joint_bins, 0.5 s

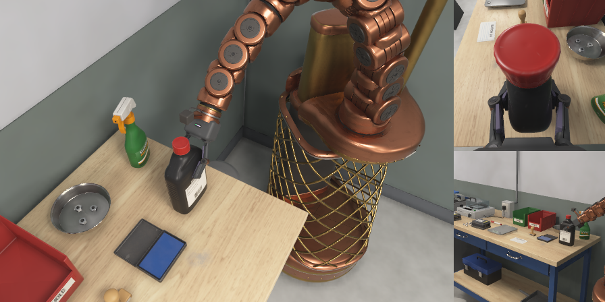R joints 77 7 21 27 12 5 -72, 197 -607 1031, 54 -54 -64, -71 -71 0, 57. Torso joints 580. Camera 718 -639 1706, -62 16 -77, 26 97 0

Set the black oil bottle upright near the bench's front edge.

132 126 117 126 150 133 125 126 127
